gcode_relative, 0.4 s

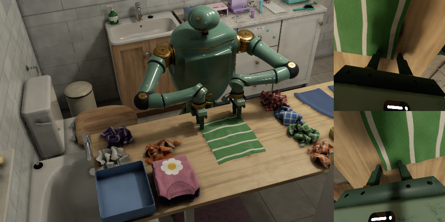R 376 -126 14, 7 0 -100, 100 1 7, 45. L 360 95 14, 7 0 -100, -100 0 -7, 45. Base. Camera 1736 -585 1243, -77 16 -62, 26 96 -7

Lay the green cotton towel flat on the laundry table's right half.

T1 G91 G1 X3.9 Y-0.1 Z0.4 A-0.2 B-0.1 C-0.3 S39.4
T2 G91 G1 X4.4 Y-0.7 Z0.6 A0.1 B0.1 C-0.1 S39.1
